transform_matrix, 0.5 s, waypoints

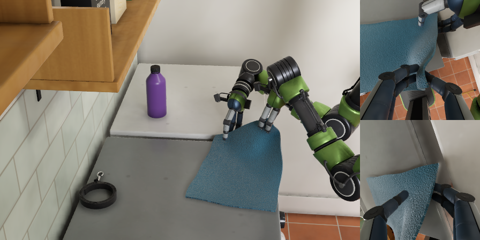R 561 -296 32, 21 45 -87, -27 -82 -50, 45, tips 0 -32 146, 12 30 147, -12 31 147. L 441 -221 117, 26 -6 -96, -41 -91 -5, 0, tips 0 6 143, 12 -9 145, -12 -10 145. Camera 545 1277 970, 10 -87 -49, -99 -11 -1
right matrix: 0.939 -0.273 0.208 0.561 -0.340 -0.824 0.454 -0.296 0.047 -0.497 -0.866 0.032; gripper: 0.045; thumb: 0.000 -0.032 0.146; index: 0.012 0.030 0.147; middle: -0.012 0.031 0.147
left matrix: 0.876 -0.407 0.259 0.441 -0.405 -0.912 -0.063 -0.221 0.262 -0.049 -0.964 0.117; gripper: 0.000; thumb: 0.000 0.006 0.143; index: 0.012 -0.009 0.145; middle: -0.012 -0.010 0.145

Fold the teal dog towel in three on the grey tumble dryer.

right matrix: 0.939 -0.273 0.210 0.568 -0.341 -0.823 0.454 -0.278 0.049 -0.498 -0.866 0.032; gripper: 0.044; thumb: 0.000 -0.030 0.146; index: 0.012 0.028 0.147; middle: -0.012 0.029 0.147
left matrix: 0.876 -0.406 0.259 0.442 -0.404 -0.912 -0.064 -0.221 0.262 -0.049 -0.964 0.117; thumb: 0.000 -0.001 0.140; index: 0.012 -0.003 0.142; middle: -0.012 -0.002 0.142
